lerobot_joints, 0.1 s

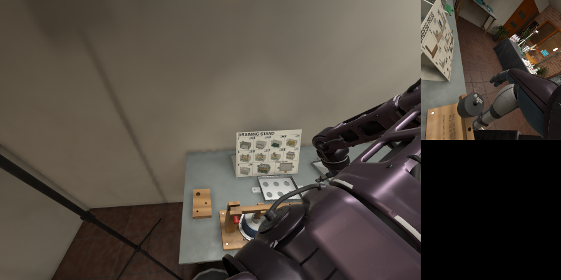R joints 16 128 -79 114 -83 62 -20, 47 -546 361, 0 0 -100, -98 -18 0, 81, tips 13 -7 104, 20 86 105, 5 86 105, -8 34 55, -18 33 50. Torso joints 935. Base. Head -38 42. Camera 115 -56 813, 59 -46 -67, -62 -79 0
{"j1.pos": 15.6, "j2.pos": 128.1, "j3.pos": -79.0, "j4.pos": 113.6, "j5.pos": -82.9, "j6.pos": 62.0, "j7.pos": -20.5, "grip.pos": 100, "thumb_x.pos": 12.5, "thumb_y.pos": -7.3, "thumb_z.pos": 104.2, "index_x.pos": 20.3, "index_y.pos": 85.8, "index_z.pos": 105.1, "middle_x.pos": 4.8, "middle_y.pos": 86.1, "middle_z.pos": 105.0, "ring_x.pos": -8.3, "ring_y.pos": 33.6, "ring_z.pos": 55.4, "little_x.pos": -17.7, "little_y.pos": 33.1, "little_z.pos": 50.0, "t1.pos": 934.9, "forward.pos": 0.0, "left.pos": 0.0, "turn_left.pos": 0.0, "pan.pos": -38.1, "tilt.pos": 42.0}

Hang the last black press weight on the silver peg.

{"j1.pos": 15.7, "j2.pos": 128.6, "j3.pos": -78.7, "j4.pos": 113.7, "j5.pos": -82.5, "j6.pos": 62.4, "j7.pos": -21.0, "grip.pos": 100, "thumb_x.pos": 12.5, "thumb_y.pos": -8.2, "thumb_z.pos": 103.8, "index_x.pos": 20.0, "index_y.pos": 86.5, "index_z.pos": 105.1, "middle_x.pos": 4.8, "middle_y.pos": 86.3, "middle_z.pos": 105.0, "ring_x.pos": -8.3, "ring_y.pos": 33.5, "ring_z.pos": 54.7, "little_x.pos": -17.5, "little_y.pos": 33.1, "little_z.pos": 50.1, "t1.pos": 934.9, "forward.pos": 0.0, "left.pos": 0.0, "turn_left.pos": 0.0, "pan.pos": -38.0, "tilt.pos": 42.0}
